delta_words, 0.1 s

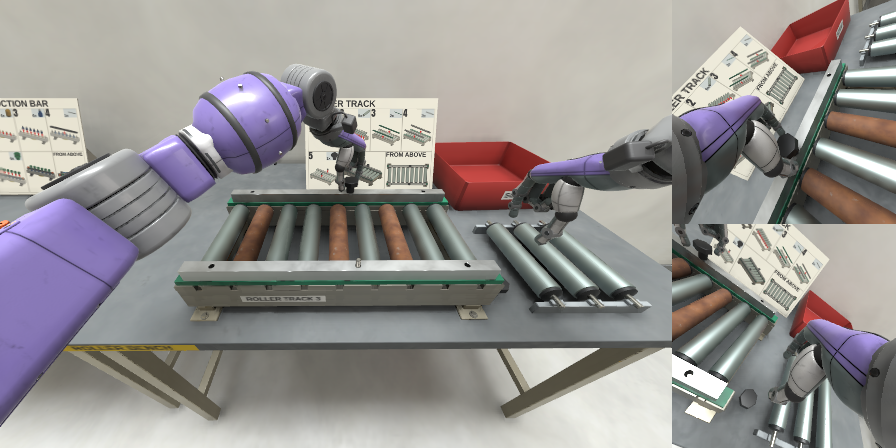R 324 237 297, 0 100 0, -1 0 100, 35, tips 15 12 124, 14 81 125, 6 44 74, -10 40 66. L 33 255 480, 0 100 -1, -62 0 -79, 30, tips 15 -16 124, 15 -78 125, 6 -44 74, -10 -40 66. Base. Head 0 39. Camera 1200, 0 63 78, 100 0 0

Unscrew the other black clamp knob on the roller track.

R close 1t500500500i500501500m500500500r500501500 L close 7t500495500i500505500m500500500r500500500 B500500500
